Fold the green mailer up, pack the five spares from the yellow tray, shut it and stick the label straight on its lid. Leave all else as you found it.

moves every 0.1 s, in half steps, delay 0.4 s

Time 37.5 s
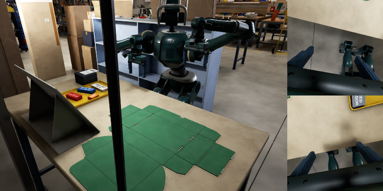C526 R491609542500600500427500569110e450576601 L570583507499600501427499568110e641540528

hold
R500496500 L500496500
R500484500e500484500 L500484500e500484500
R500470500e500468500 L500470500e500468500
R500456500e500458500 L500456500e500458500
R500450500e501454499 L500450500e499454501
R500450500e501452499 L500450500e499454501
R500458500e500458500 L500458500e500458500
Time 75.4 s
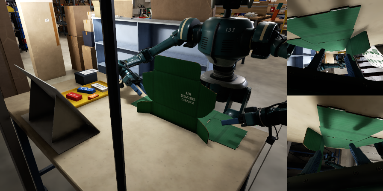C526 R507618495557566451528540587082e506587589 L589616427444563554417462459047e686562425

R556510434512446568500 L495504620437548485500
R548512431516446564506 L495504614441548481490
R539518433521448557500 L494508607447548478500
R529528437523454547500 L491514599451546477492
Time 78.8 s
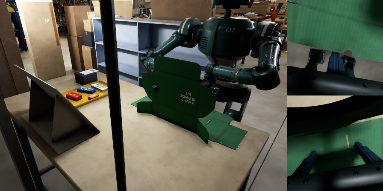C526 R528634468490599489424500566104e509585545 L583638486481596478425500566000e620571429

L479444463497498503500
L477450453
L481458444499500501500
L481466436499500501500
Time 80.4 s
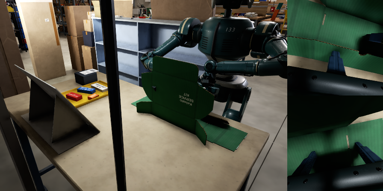C526 R528634468489599488426500567104e509585545 L570625455477594474425500566000e636556420

hold
hold
hold
hold
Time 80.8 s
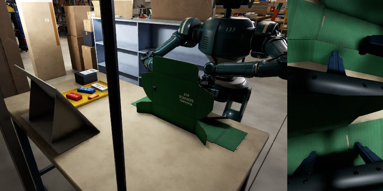C526 R528634468489599488426500567104e509585545 L569627454476593473425500566000e636557420

hold
hold
L501524499
hold
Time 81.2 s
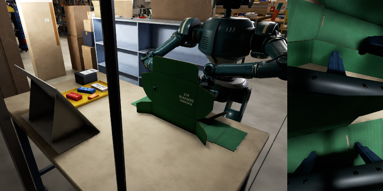C526 R528634468489599488426500567104e509585545 L568628454476593473425500566000e636558420

hold
hold
hold
hold
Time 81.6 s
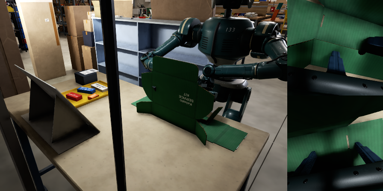C526 R528634468489599488426500567104e509585545 L568629454476594474425500566000e636558420

L504518502
L507510504
L512500507
L524480516
L535460522
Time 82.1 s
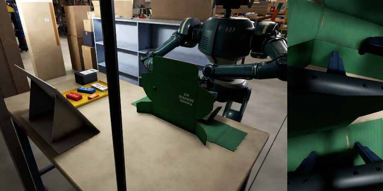C526 R528634468489599488426500567104e509585545 L568629454477594474425500566000e636558420

L549458526
L557466526
L549480520
L531492512
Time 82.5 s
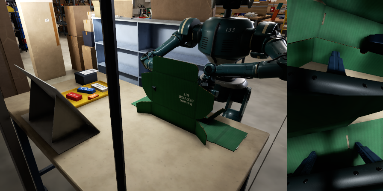C526 R528634468489599488426500567104e509585545 L572625456477594474425500566000e638556420

L514498506
hold
hold
hold
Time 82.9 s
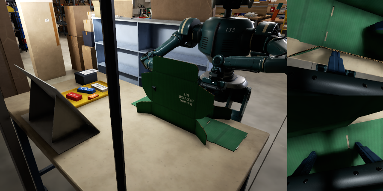C526 R528634468489599488426500567104e509585545 L583619461477594474425500566000e643554418

hold
hold
hold
L500504500
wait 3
L510504505507502499500
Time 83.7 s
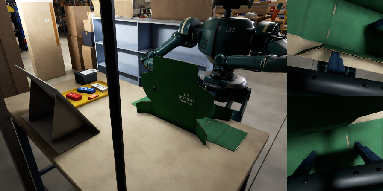C526 R528634468489599489426500567104e509585545 L584618462478594474425500566000e643554418

L525510509518504499500
L547524506534506495500
L562534496545508496500
L558534471544508497500
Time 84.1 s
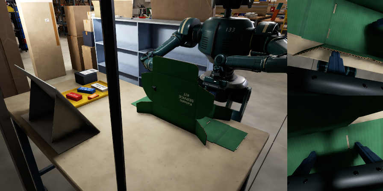C526 R528634468489599489426500567104e509585545 L585619463478595479425498567000e644554418

L541530445535506497500
L517522424523504498500
L494512415
L471508420
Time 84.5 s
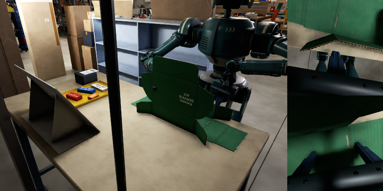C526 R528634468489599488426500567104e509585545 L596625461480598506428481567000e669555419

L450506435e459498489
L429504460e431500485
L416502486500500500500e416504486
L415502511e414504490
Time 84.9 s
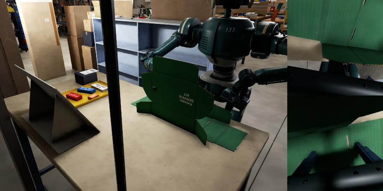C526 R528634468489599488426500567104e509585545 L596628445481597517429474566000e677555421

L421500530
L443500551
L465502565
L488502560
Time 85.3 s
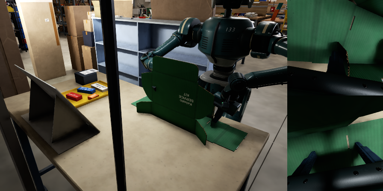C526 R528634468489599489426500567104e509585545 L578629442481597518429474566000e661555418

L501500548
L506500533
L504502521
hold
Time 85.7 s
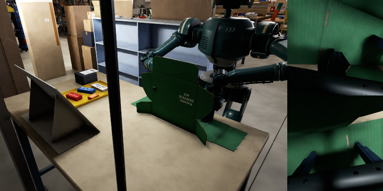C526 R528634468489599489426500567104e509585545 L572628454481597517429475566000e650556418

L499502499
L496502487
L495502472
L500502445
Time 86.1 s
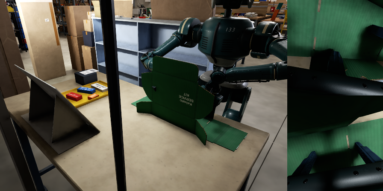C526 R528634468489599489426500567104e509585545 L573628458481597517429475566000e649557418

L510502422
L528500413504498502500
L544498407507496504500
L543496397514494509500
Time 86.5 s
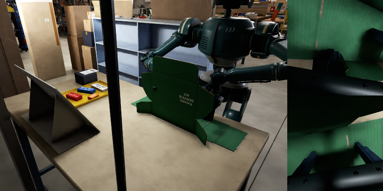C526 R528634468489599489426500567104e509585545 L572629452481597517429475566000e651556418

L528494389519492512500
L504494384522490512500
L481496383524490513500
L459500398524490513500e446522498
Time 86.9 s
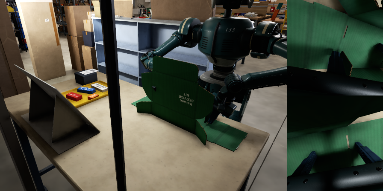C526 R528634468489599488426500567104e509585545 L581627428475594525429465561000e665556418

L445502415519490512500e418522497
L437502433518490510500
L438506454517490509500
L437506468515492510500
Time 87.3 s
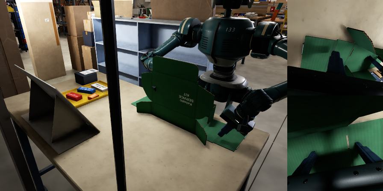C526 R528634468489599489426500567104e509585545 L576626405463585539429448547000e662560418

L438506492515492510500e423538523
L438508528515490508500
L459508547511488506500
L497502544504484504500
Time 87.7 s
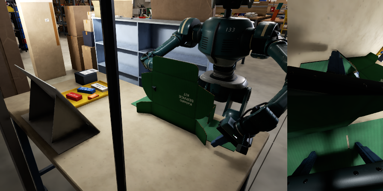C526 R528634468489599489426500567104e509585545 L562626396453575547432436535000e642566421

L534502536501478501500
L555504541501476501500
L559508560499482501500
L547514574490494504500
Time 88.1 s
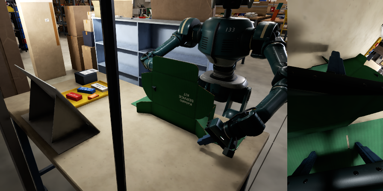C526 R528634468489599489426500567104e509585545 L557627404446570546431431523000e644571422

L532516575473504506500
L514508561450514508500
L495500554439518505500e516460493
L484496548446510493500e482462487
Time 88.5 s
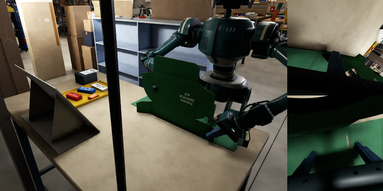C526 R528634468489599489426500567104e509585545 L569629417440572536431431521000e668570421

L480498538457500480500
L473500536464486468500
L468502539472472455500
L456502535476466457500
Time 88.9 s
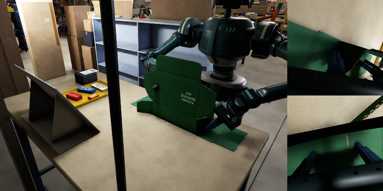C526 R528634468489599489426500567104e509585545 L568629428443582509433448552000e673563421

L444504525480472467500
L443504512488478481500
L452502498497480494500
L465502492501484501500
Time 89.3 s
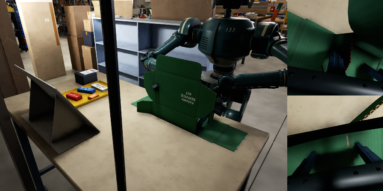C526 R528634468489599489426500567104e509585545 L562629435467593484415478547000e650563419

L479504492503490503500
L490502495
hold
L506502500499504499500
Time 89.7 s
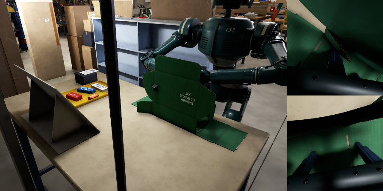C526 R528634468489599489426500567104e509585545 L552629436477594475407487535000e633564422

L520502503497510497500
L541494506501516499500
L558482506506520503500
L558456503507516504500
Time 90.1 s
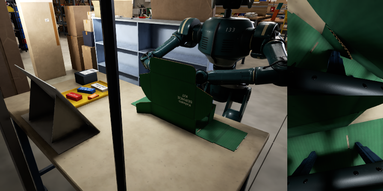C526 R528634468489599489426500567104e509585545 L552629436477594475407486534000e633564422

L547426500506508503500
L547420486506508497500
L561434465507512488500
L577460442508514482500
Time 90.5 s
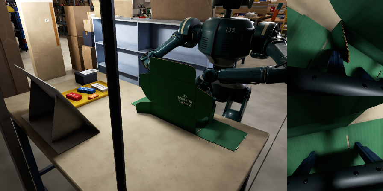C526 R528634468489599489426500567104e509585545 L563624437472594481412484545000e646560419

L586488425508516479500
L590514418508518479500
L590532418508518479500
L583550425508518479500
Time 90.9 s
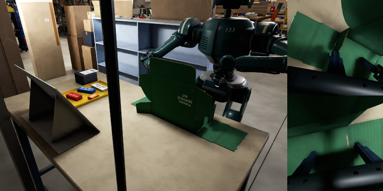C526 R528634468489599488426500567104e509585545 L577610431478597487415487551000e661552417

L570564434506518480500
L555562448506514483500e511506503
L535544467503510489500
L516524482502506493500
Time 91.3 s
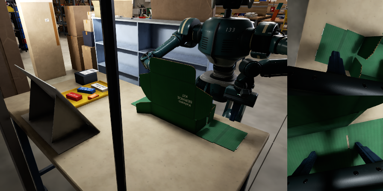C526 R528634468489599489426500567104e509585545 L596615414491600496422495562000e675553420

L504512493
hold
hold
hold
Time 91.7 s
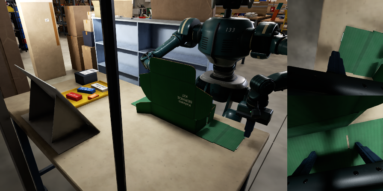C526 R528634468489599489426500567104e509585545 L605625406500600500427500568000e677554420

L499508499
L499518499
L499530501499500499500
L499536501
L497530500
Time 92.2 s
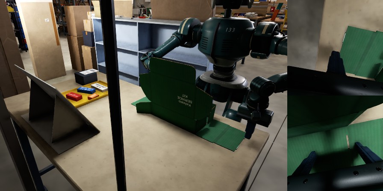C526 R528634468489599489426500567104e509585545 L605626406500600500427500568000e676554420

L496520501
L494510505
L493504507
L488502508
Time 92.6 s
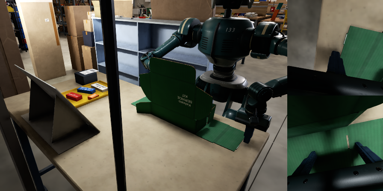C526 R528634468489599489426500567104e509585545 L605632406500600499427501568000e675557420

L488500508501500501500
L491494505504500504500
L491486505507500507500
L490474507512500513500
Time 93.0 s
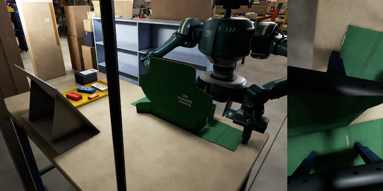C526 R528634468489599489426500567104e509585545 L603634408501600499427501568000e674557420

L487464509518500519500
L484458512522500523500
L480456513523502525500
L477458516523502525500
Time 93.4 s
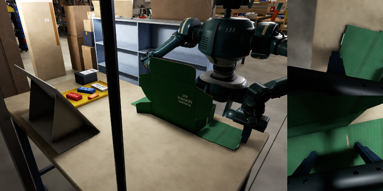C526 R528634468489599489426500567104e509585545 L603631408496600504427494568000e676556420

L474462519520500525500
L472472520516500520500
L474486519512500513500
L478504515
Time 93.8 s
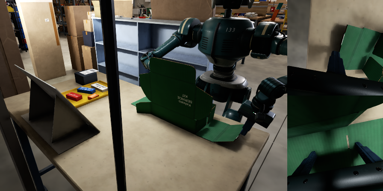C526 R528634468489599488425500567104e509585545 L600621411479596520430471565000e682555422

L483518511
L483516511500500503500
L478514515497500503500
L474498519492500500500
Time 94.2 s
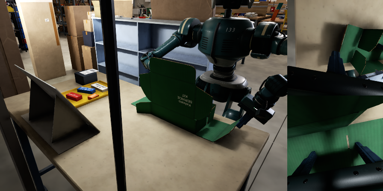C526 R528634468489599488425500567104e509585545 L596618414470591528433459562000e683556422

L471480522489500500500
L470470523486500500500
L471460522483500499500e486482494
L475468518486500500500e486480494
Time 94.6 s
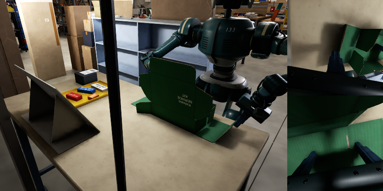C526 R528634468489599488425500567104e509585545 L594616417469592525433461563000e682555422

L483480511490500501500
L493492504
hold
L499500499
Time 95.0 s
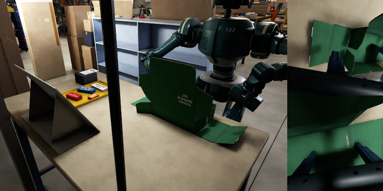C526 R528634468489599488425500567104e509585545 L588609421470594514433468567000e679552421

hold
L500502497
L507504490500498497500
L519508479
L537514463502500496500
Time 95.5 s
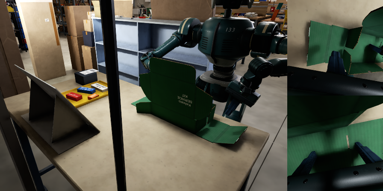C526 R528634468489599489425500567104e509585545 L588608422469594512433469568000e679552421

L550520451504500493500
L554532447504500493500
L551544452504500493500
L539560463503500492500
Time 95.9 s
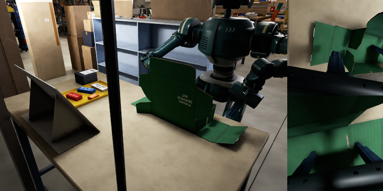C526 R528634468489599489425500567104e509585545 L594610416472595513432471567000e682552422

L523572475503500492500
L503570494506500495500
L486556511507500499500
L474526522511500506500
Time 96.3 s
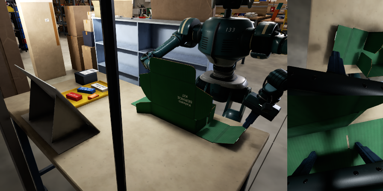C526 R528634468489599489425500567104e509585545 L604620407477596516430472566000e686554424

L469500526514500512500
L471482525512500513500
L468474527510500510500
L471466525e493486496
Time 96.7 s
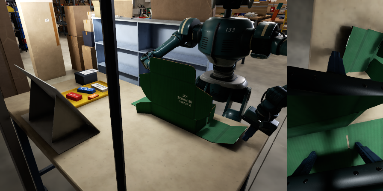C526 R528634468489599489425500567104e509585545 L601629410475594523431466564000e682558423

L474460522497500503500
L475454520493500501500
L477452519489500500500
L472452520484498498500
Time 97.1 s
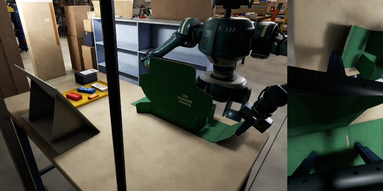C526 R528634468489599489425500567104e509585545 L596624414470591528433459562000e682557422

L472456520483498499500
L477466516486500500500
L483478511492500500500
hold
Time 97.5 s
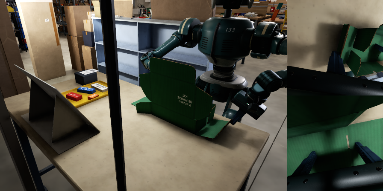C526 R528634468489599489425500567104e509585545 L590612420470594518433466565000e681554422

hold
L499500499500500500500
hold
L497500500500500500514
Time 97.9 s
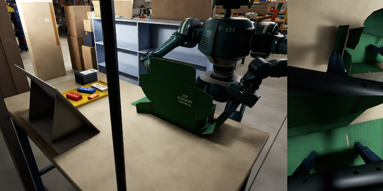C526 R528634468489599489425500567104e509585545 L588608422470595512432470567000e679552421

L491496503494500500500
L486492508489498500528
L480486513483498497500
L473482518477496496540
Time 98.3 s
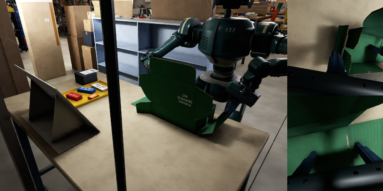C526 R528634468489599489425500567104e509585545 L588608422470595511432471567000e679552421

L471480519476496498538
L471484519479496498540
L471490519482496498534
L471496519482496498539
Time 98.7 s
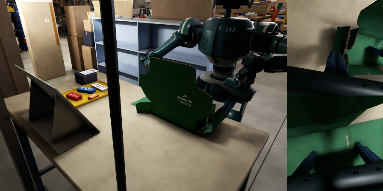C526 R528634468489599489425500567104e509585545 L584605424472596499431480569014e674550419

L471502519482496498500
L470508520484496498535
L468514522489496500500e448496497
L468522522492498500500
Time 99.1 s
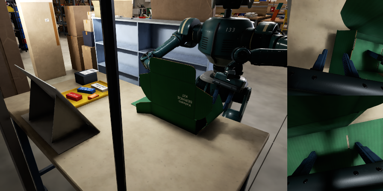C526 R528634468489599489425500567104e509585545 L578602429473594481428494569054e665548418

L468530522493498501500
L474540519496500501500
L480548513
L490556507500500500500
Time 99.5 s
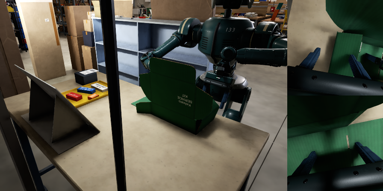C526 R528634468489599488425500567104e509585545 L571605434474592472427500568085e654548417

L497556500
L502552496500500500492
L503544494
L504536493499500499480
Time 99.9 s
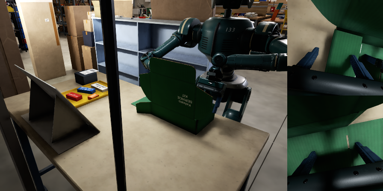C526 R528634468489599489425500567104e509585545 L568614437473591470426500568085e648553418

L504530493
L504524493501500499481
L503518494
L503514494499500499480
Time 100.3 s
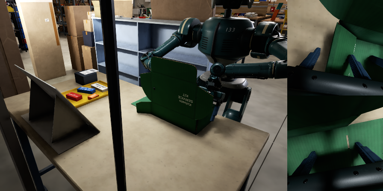C526 R528634468489599489425500567104e509585545 L569624436472591469426500568064e648558418

L502512496
L502510496501500499480
L502508496501500499500
L504508493499500499482
